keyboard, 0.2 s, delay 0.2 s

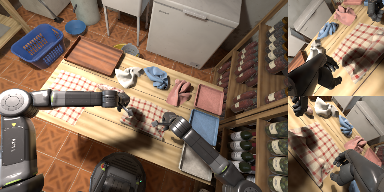R 191 770 144, -2 96 -28, 8 28 96, 27, tips 15 26 124, 21 68 125, 4 67 125, -12 67 122, -28 69 109. L -53 768 239, -16 96 -22, -55 -27 -79, 26, tips 15 -26 124, 21 -67 126, 4 -67 125, -13 -68 121, -28 -69 109. Base. Camera 858, 9 92 38, 100 -9 0

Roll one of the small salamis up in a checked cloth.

R> a6 r6 s11 i4 L> a18 r10 w1 i3 l2
